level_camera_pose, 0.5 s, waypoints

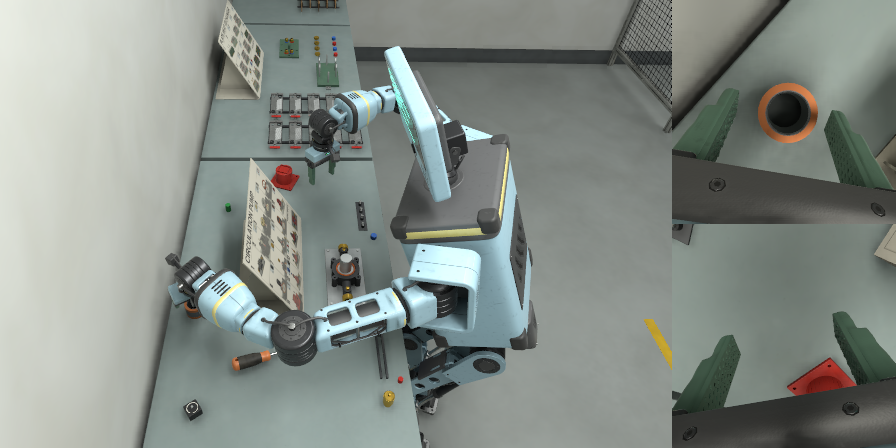R 2 1138 1376, 0 100 0, -74 0 -67, 76. L -351 1189 892, -24 90 36, 83 1 55, 70. Base. Camera 1260, 3 70 71, 100 -4 0
R500784594500600500426500433076 L412797473476590536583501555070 B500500500

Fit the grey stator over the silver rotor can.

L414807474476590536583501555062
